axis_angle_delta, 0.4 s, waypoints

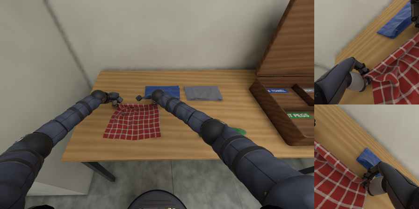R 681 17 22, 3 0 -100, 100 8 3, 0, tips 16 42 123, 24 54 125, 6 54 124, -10 43 56, -22 42 51. L 676 265 22, 3 -1 -100, -99 13 -3, 0, tips 16 -42 122, 23 -55 124, 6 -53 123, -10 -43 56, -22 -41 51. Base. Head 0 50. Camera 128 0 681, 64 0 -77, 0 -100 0

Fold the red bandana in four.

right position: 0.0 -0.1 -0.1; rotation: -0.72 -0.61 -0.34 0.2; thumb: 0.1 0.8 -0.3; index: -0.2 -0.4 -0.1; middle: 0.0 -0.3 -0.1; ring: 0.0 0.0 0.0; little: 0.1 -0.1 0.1
left position: -0.1 0.1 0.0; rotation: 0.53 -0.76 0.37 0.1; thumb: 0.0 -0.6 -0.2; index: -0.1 0.5 -0.2; middle: 0.0 0.2 -0.1; ring: 0.0 0.1 0.0; little: 0.0 0.0 0.0
base: 0.0 0.0 0.0
head: 0.0 0.2
